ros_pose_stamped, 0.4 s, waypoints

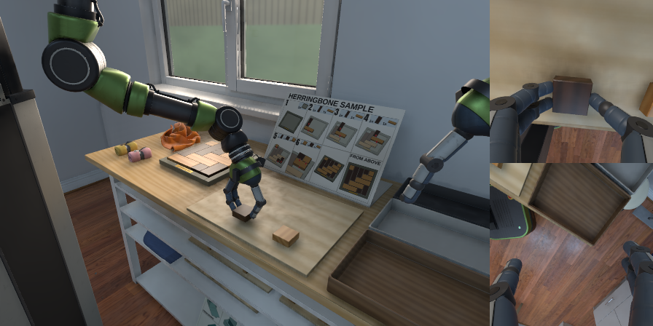R 659 -69 1062, 0 0 -100, 100 0 0, 126, tips 0 -75 146, 12 74 147, -12 74 147. L 338 247 821, -2 2 -100, 79 -61 -3, 43, tips 0 30 145, 12 -30 147, -12 -30 146. Base. Camera 384 -430 1269, -6 91 -42, 100 6 -1
right_pose: {position: {x: 0.6587, y: -0.0695, z: 1.0623}, orientation: {x: -0.707, y: -0.707, z: 0.002, w: 0.001}}
right_gripper: {position: 0.1261}
right_thumb: {thumb_x: 0.0000, thumb_y: -0.0748, thumb_z: 0.1456}
right_index: {index_x: 0.0115, index_y: 0.0736, index_z: 0.1467}
right_middle: {middle_x: -0.0115, middle_y: 0.0736, middle_z: 0.1467}
left_pose: {position: {x: 0.3382, y: 0.2466, z: 0.8207}, orientation: {x: -0.897, y: -0.442, z: 0.008, w: 0.013}}
left_gripper: {position: 0.0427}
left_thumb: {thumb_x: 0.0000, thumb_y: 0.0301, thumb_z: 0.1450}
left_index: {index_x: 0.0115, index_y: -0.0298, index_z: 0.1465}
left_middle: {middle_x: -0.0115, middle_y: -0.0298, middle_z: 0.1464}
base: {forward: 0.0000, left: 0.0000, turn_left: 0.000}

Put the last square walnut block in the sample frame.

right_pose: {position: {x: 0.6586, y: -0.0693, z: 1.0620}, orientation: {x: -0.707, y: -0.707, z: 0.001, w: 0.000}}
left_pose: {position: {x: 0.3358, y: 0.2866, z: 0.8507}, orientation: {x: -0.897, y: -0.442, z: 0.007, w: 0.013}}
left_gripper: {position: 0.0277}
left_thumb: {thumb_x: 0.0000, thumb_y: 0.0201, thumb_z: 0.1431}
left_index: {index_x: 0.0115, index_y: -0.0211, index_z: 0.1447}
left_middle: {middle_x: -0.0115, middle_y: -0.0221, middle_z: 0.1446}
